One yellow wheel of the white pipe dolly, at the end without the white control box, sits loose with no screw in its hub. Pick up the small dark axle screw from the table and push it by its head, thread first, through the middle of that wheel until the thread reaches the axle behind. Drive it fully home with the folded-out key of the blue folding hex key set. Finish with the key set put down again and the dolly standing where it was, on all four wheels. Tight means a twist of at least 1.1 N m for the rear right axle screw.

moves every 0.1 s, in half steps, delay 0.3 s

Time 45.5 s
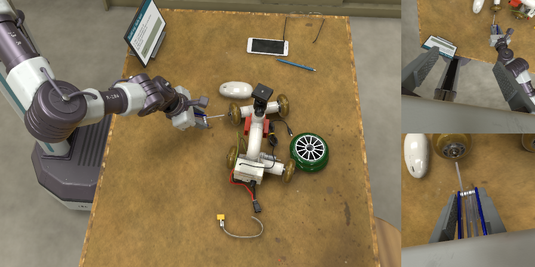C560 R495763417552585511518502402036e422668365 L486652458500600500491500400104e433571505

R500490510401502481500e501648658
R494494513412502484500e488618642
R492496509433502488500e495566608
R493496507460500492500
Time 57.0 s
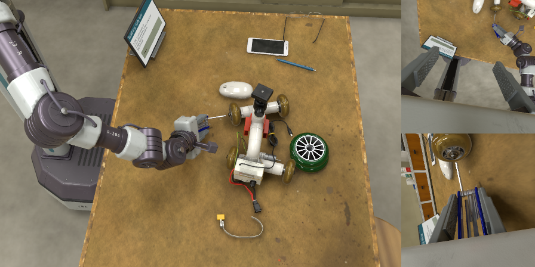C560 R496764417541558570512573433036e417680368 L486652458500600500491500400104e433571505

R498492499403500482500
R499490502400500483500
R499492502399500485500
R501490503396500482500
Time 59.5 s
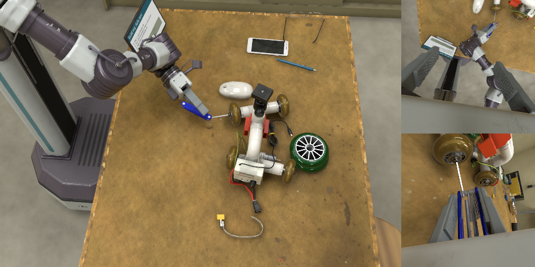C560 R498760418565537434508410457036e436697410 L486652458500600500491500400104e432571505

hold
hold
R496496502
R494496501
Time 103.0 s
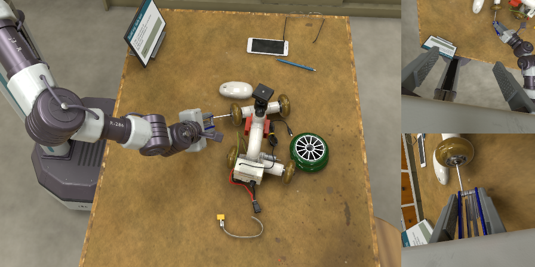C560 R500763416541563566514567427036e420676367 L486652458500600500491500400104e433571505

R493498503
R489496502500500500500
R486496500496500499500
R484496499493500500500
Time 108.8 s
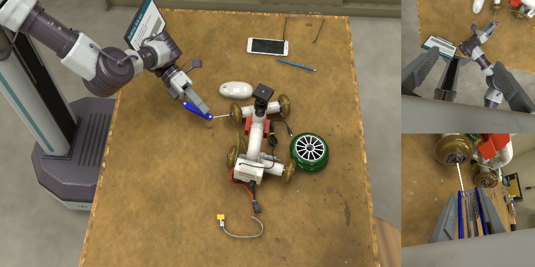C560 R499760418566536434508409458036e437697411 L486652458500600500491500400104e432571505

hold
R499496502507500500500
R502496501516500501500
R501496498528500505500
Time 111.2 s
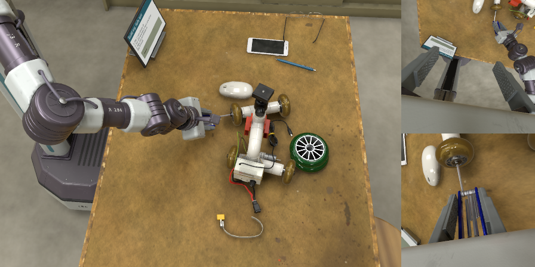C560 R500762416546578543517540410036e420670364 L486652458500600500491500400104e433571505

R498500503545502509500
R498500503532500507500
R497498505521500505500
R493498503
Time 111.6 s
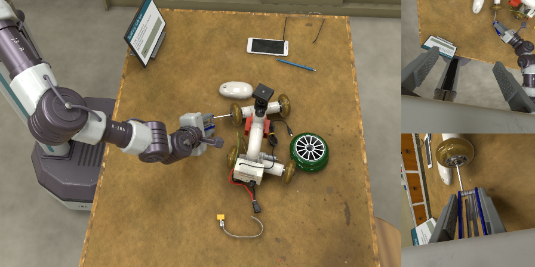C560 R500763416541557571513574434036e420678369 L486652458500600500491500400104e433571505

R487498501
R484496499496500499500
R484496499491500499500
R490496500481500496500
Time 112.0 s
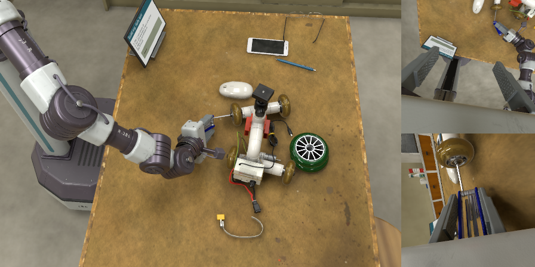C560 R500764416539545580510584447036e422684374 L486652458500600500491500400104e432571505

R493496500467500495500
R493492503445500489500
R494490501425500485500
R495488504412500484500
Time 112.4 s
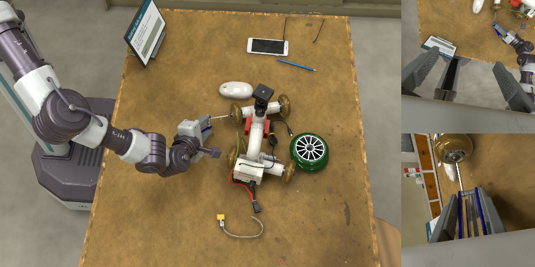C560 R498764416540550577511581442036e419681370 L486652458500600500491500400104e432571505

R496488502408500483500
R498490503405500484500
R498492503403500482500e579500561
R498492506400500483500
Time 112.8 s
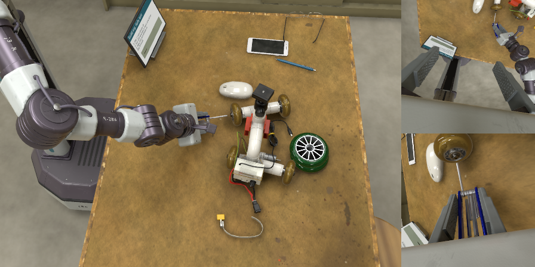C560 R497763416546576546516544412036e418670363 L486652458500600500491500400104e433571506

R500490507397500481500e585568628
R502488511396500478500e547624651
R500492514398500479500e509648661
R495496514413502482500
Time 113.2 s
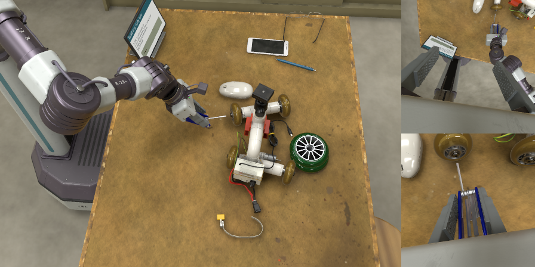C560 R496762416555583491518477404036e431669372 L486652458500600500491500400104e433571505

R492500512434502487500
R494498508457502492500
R495498504478502497500
hold
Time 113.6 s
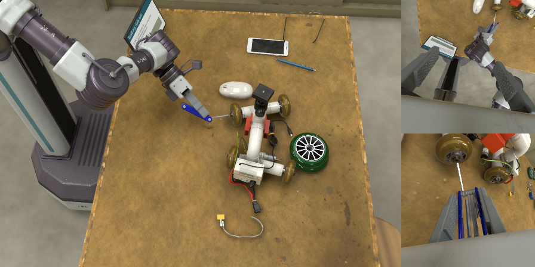C560 R498760418565552444512421440036e436693400 L486652458500600500491500400104e432571505

hold
hold
hold
R498498503
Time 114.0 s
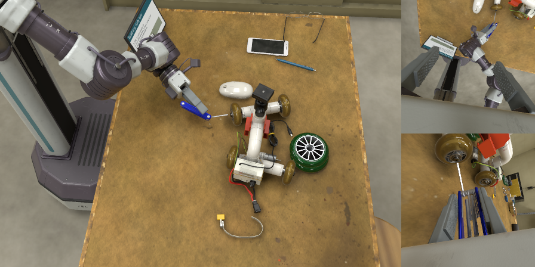C560 R497760418566537435508410457036e435697409 L486652458500600500491500400104e432571505

hold
R501496503498498499500
R503496502497498498500
R504496501
R504496501
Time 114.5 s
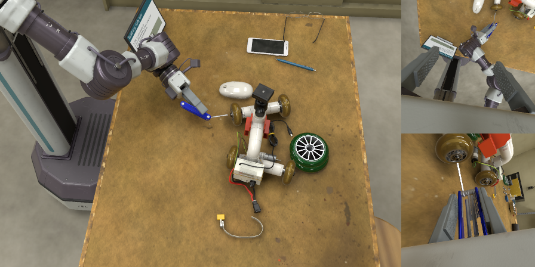C560 R497760419566537435508410457036e435697410 L486652458500600500491500400104e432571505

R503496502
hold
R501498503
R502498501
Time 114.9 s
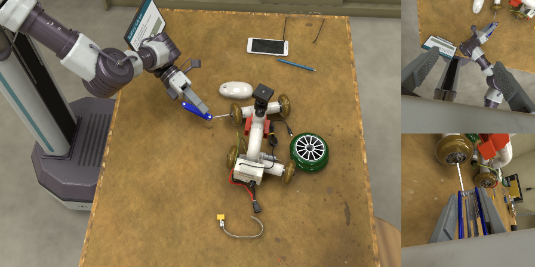C560 R498760418567536435508409458036e437696411 L486652458500600500491500400104e432571505

R501496503
hold
hold
hold
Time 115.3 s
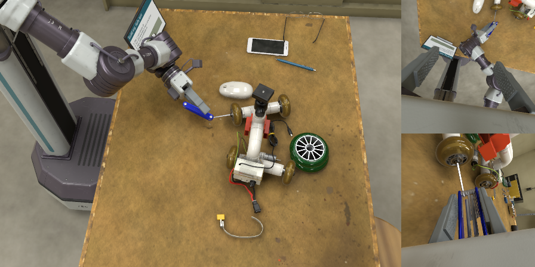C560 R499760418567536435508409458036e437696411 L486652458500600500491500400104e432571505

R496496502
R494496501
R490496500
R488496499
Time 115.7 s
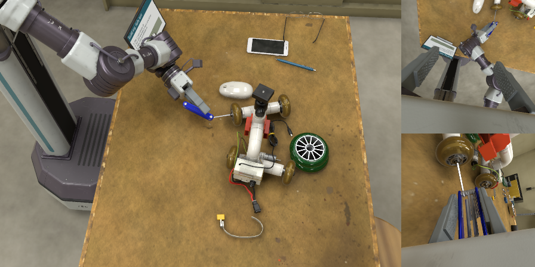C560 R499760418567536435508410458036e437696411 L486652458500600500491500400104e432571505

R490496500
hold
hold
hold
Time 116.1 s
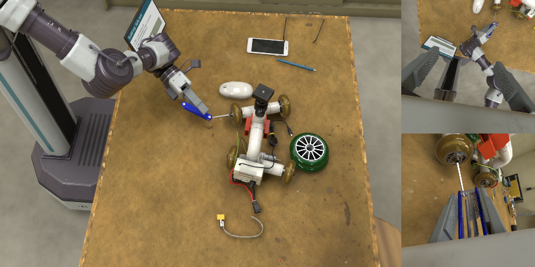C560 R498760418567536435508410458036e436697410 L486652458500600500491500400104e432571505

R499498504
R502498504
R503496502
R502496501
R502496501
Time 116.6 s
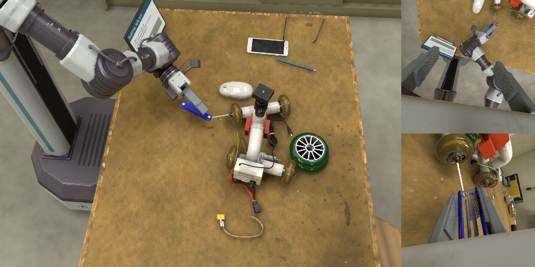C560 R498760418567536435508410458036e436697410 L486652458500600500491500400104e432571505

R502496501
R503496502
R502498504
hold
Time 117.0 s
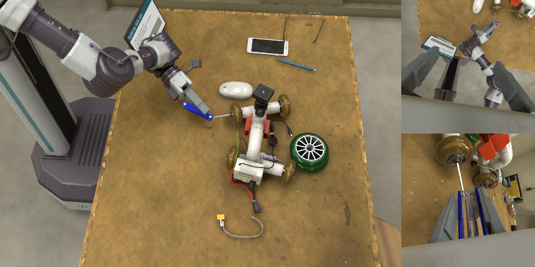C560 R499760418567536435508409458036e437696411 L486652458500600500491500400104e432571505

hold
hold
R499496502
R494496501
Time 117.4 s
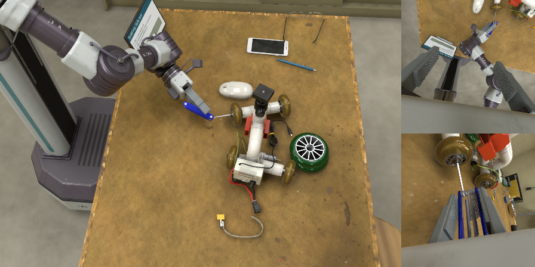C560 R499760418567536435507409458036e438696412 L486652458500600500491500400104e432571505

R490496500
R487498501
R490496500
R494496501
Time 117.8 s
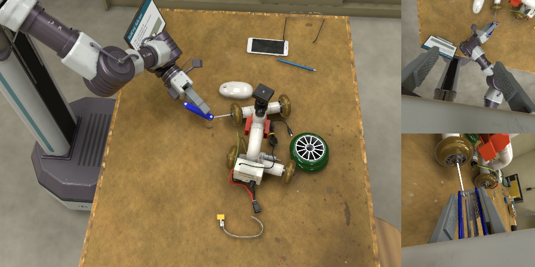C560 R499760418567536435508410458036e437696411 L486652458500600500491500400104e433571505

hold
hold
hold
R499498504
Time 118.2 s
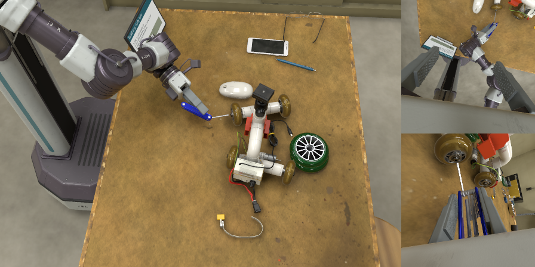C560 R498760418567536435508410458036e436697410 L486652458500600500491500400104e432571505

R499498504
R502498504
R502496501
R503496502
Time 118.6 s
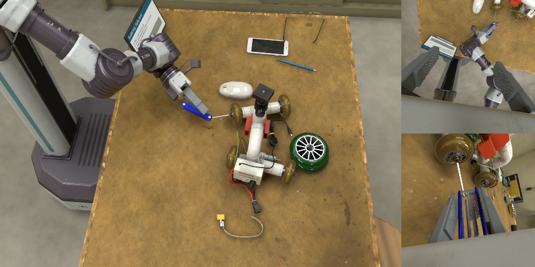C560 R498760418567536435508409458036e436697410 L486652458500600500491500400104e432571505

R502496501
R503496502
hold
R501496503
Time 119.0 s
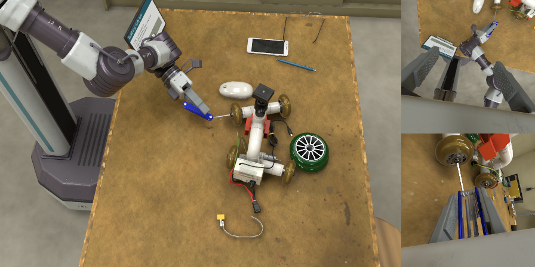C560 R499760418567536435508409458036e437696411 L486652458500600500491500400104e432571505

hold
hold
hold
R499496502506500502500
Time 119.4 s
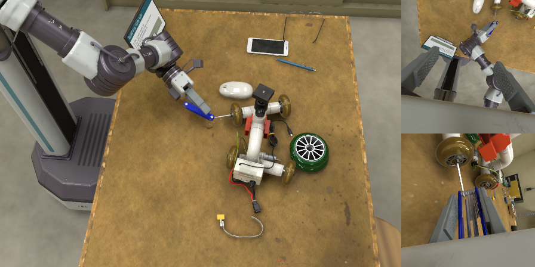C560 R500760418567536435508410458036e438696411 L486652458500600500491500400104e432571505

R499496502515500503500
R500496500528500505500
R501498498539502507500
R501498496545502509500
R499498497549500509500
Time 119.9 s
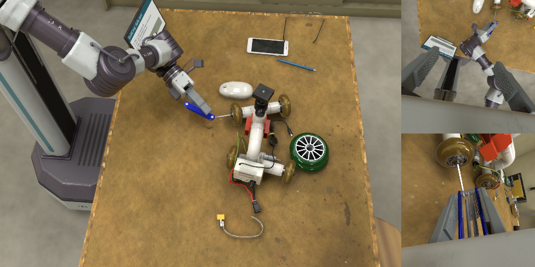C560 R500760418566540437509412454036e438695409 L486652458500600500491500400104e432571505

R499498497552500509500
R499498497554500510500
R497500498554500510500
R498500499554500510500
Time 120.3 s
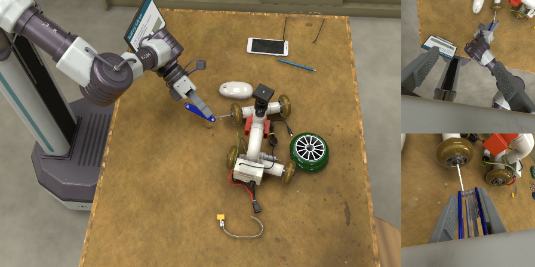C560 R500760418563560452513430430036e439686397 L486652458500600500491500400104e432571505

R497500501554500510500
R497498501554500510500
R498498499555500508500
R500500500553500507500
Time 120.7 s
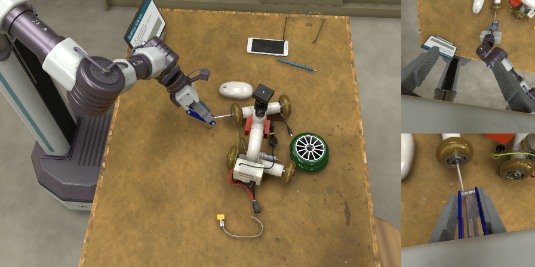C560 R500761417558578477517461409036e438671381 L486652458500600500491500400104e432571505

R500500500552500509500
R500500500552500509500
R500500500552500509500
R498502499554500510500
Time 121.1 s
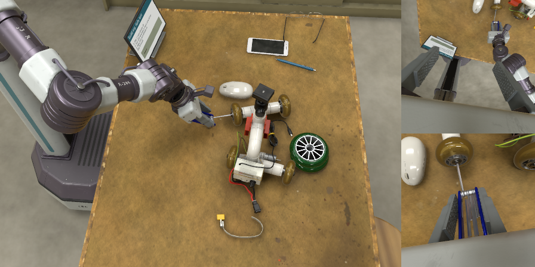C560 R500761416553585504518494402036e428667369 L486652458500600500491500400104e432571505

R497502501554500510500
R497502501554500510500
R499502502552502509500
R499502502550502508500
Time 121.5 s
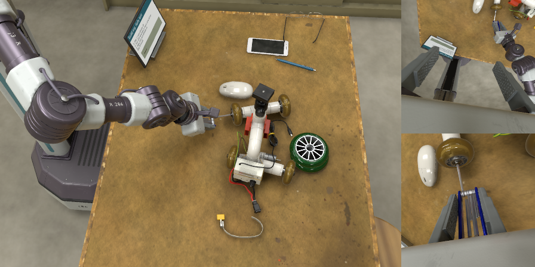C560 R501762416547579539517535408036e421668364 L486652458500600500491500400104e432571505

R498502503548502508500
R498500503545500509500
R499500504534500506500
R498498503524500504500
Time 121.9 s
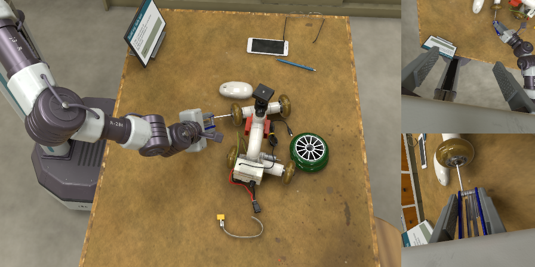C560 R501763416542562566514567427036e420676367 L486652458500600500491500400104e432571505

R493498503509500501500
R487496501500500500500
R484496502496500499500
R486496500493500500500
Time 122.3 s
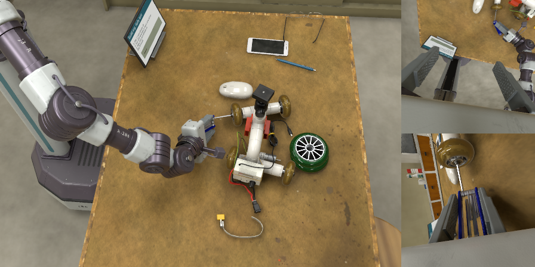C560 R501764416540546580510584447036e422684374 L486652458500600500491500400104e432571505

R488496499482500498500
R491494499466500494500
R493492503445500489500
R496490502424500487500
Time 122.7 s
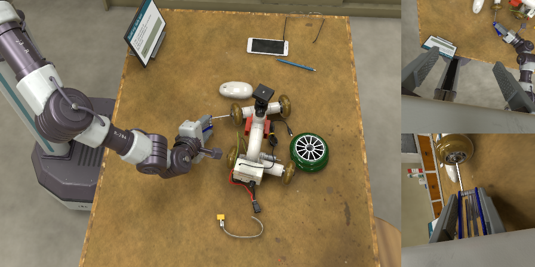C560 R499764416540547579510583445036e420683372 L486652458500600500491500400104e432571505

R496490502412500484500
R496488502406500482500e537456503
R495490504405500484500
R497490505402500484500
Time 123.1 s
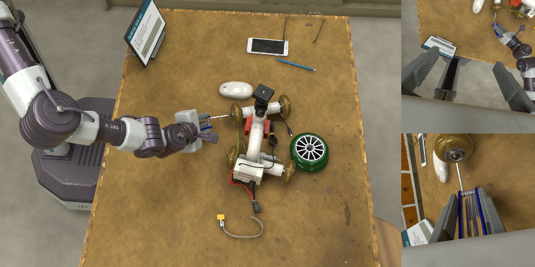C560 R498763416544569558515558420036e417673364 L486652458500600500491500400104e432571505

R497492505400500483500
R500490507397500481500e584570629
R503490509396500478500e547622651
R502492516401500479500e510646659
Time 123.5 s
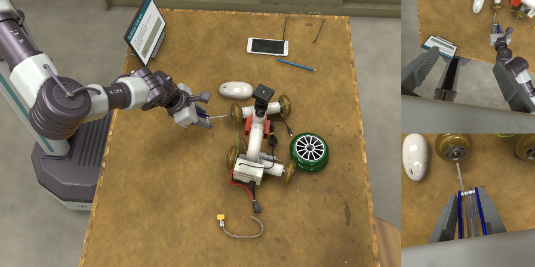C560 R497762416553585505518495402036e427667368 L486652458500600500491500400104e432571505

R495496514413502482500e490620643
R492498512433502488500
R493498507457502492500
R495500504479502495500
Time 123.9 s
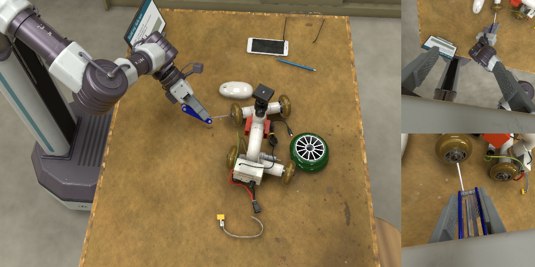C560 R498760417563566458515437424036e437687394 L486652458500600500491500400104e432571505

hold
hold
hold
hold
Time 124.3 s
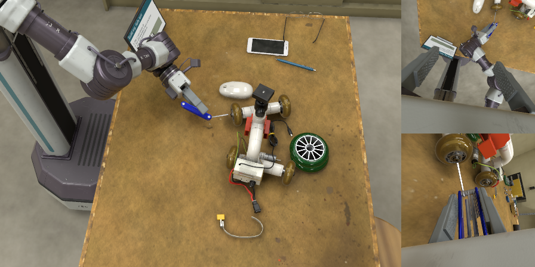C560 R498760419567537435508410456036e436697409 L486652458500600500491500400104e432571505

R498498503
hold
R502496504497500501500
R503496502
R503496502497500501500
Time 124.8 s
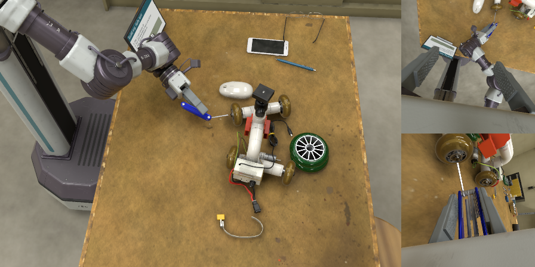C560 R498760418566537435508410457036e436697410 L486652458500600500491500400104e432571505

R503496499
R503496502
R503496502
R502498504
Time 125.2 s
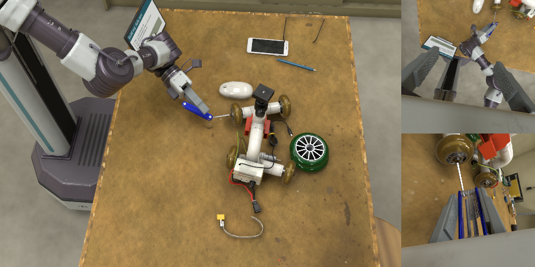C560 R499760419566536434508410458036e437697411 L486652458500600500491500400104e432571505

hold
R501496503
hold
hold
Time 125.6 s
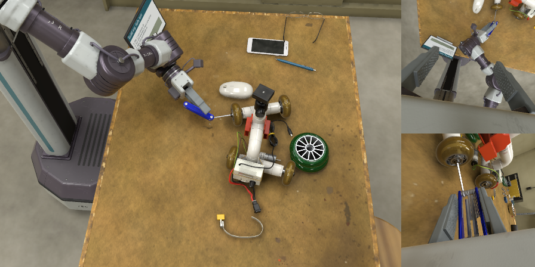C560 R499760418566536434508409458036e437696412 L486652458500600500491500400104e432571505

hold
hold
R496496502
R494496501
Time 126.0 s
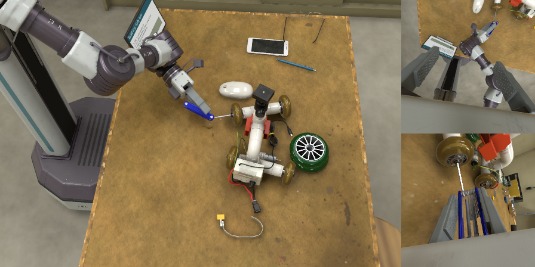C560 R499760418566536434508410458036e438696412 L486652458500600500491500400104e433571505

R490498500
R488496499
R490496500
hold
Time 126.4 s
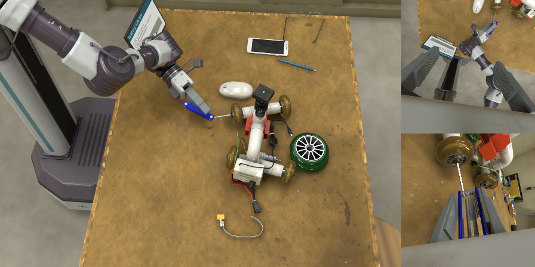C560 R499760418566536434508410458036e437696412 L486652458500600500491500400104e433571505

hold
hold
R499498504500502500500
R501498503502502501500
R502496504
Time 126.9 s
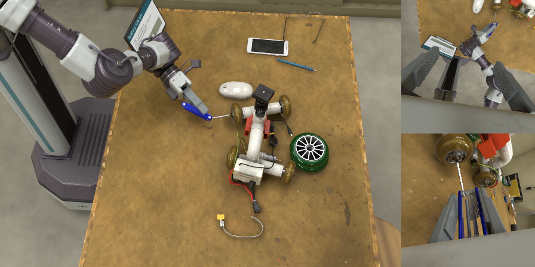C560 R498760418566536434508410458036e436697411 L486652458500600500491500400104e432571505

R503496499
R502496501
R502496501
R502496504
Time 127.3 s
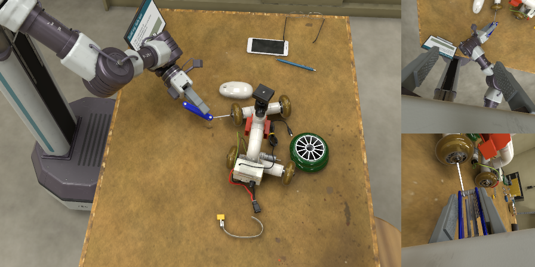C560 R499760418565537434508410457036e437697411 L486652458500600500491500400104e432571505

R502496504
hold
hold
R501496503501500498500
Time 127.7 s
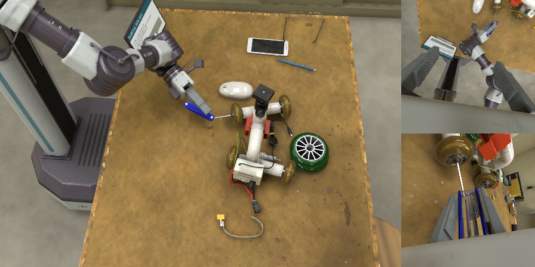C560 R500760418565537434508410457036e437696411 L486652458500600500491500400104e432571505

hold
hold
hold
R496496502
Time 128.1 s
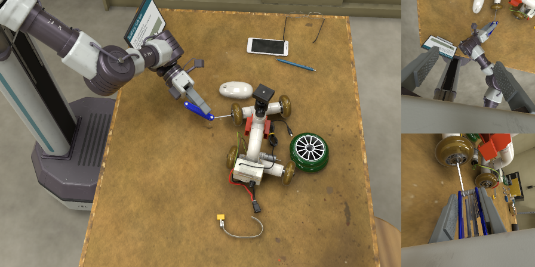C560 R500760418565537434508410457036e438696412 L486652458500600500491500400104e432571505

R494496501
R490498500
R488496499
R490496500
hold
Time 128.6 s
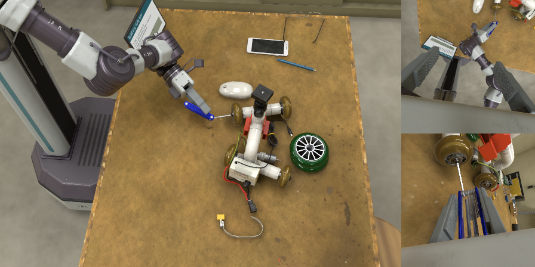C560 R499760418565537434508410457036e437696411 L486652458500600500491500400104e433571505

hold
hold
hold
hold
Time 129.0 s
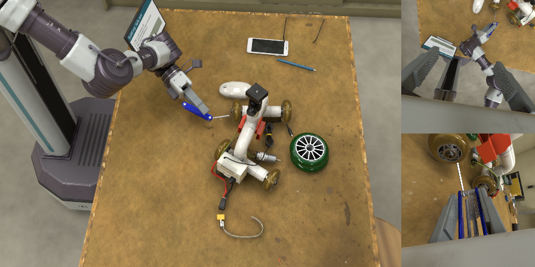C560 R498760418565537434507410457036e436697410 L486652458500600500491500400104e432571505

R495496507500504500500
R497496512500510500500
R494496523500516500500
R496496531498522499500
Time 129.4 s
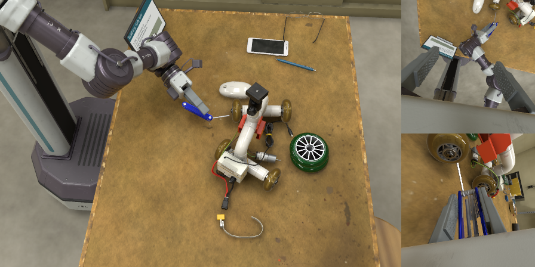C560 R498760418565537434507410457036e436697410 L486652458500600500491500400104e432571505

R494498537498524499500
R494496537500524500500
R495496528500518500500
R496496517500514500500
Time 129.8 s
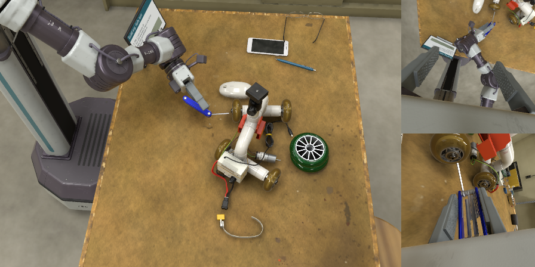C560 R498760422556537426502410456036e435700417 L486652458500600500491500400104e432571505

R495498507
hold
hold
hold
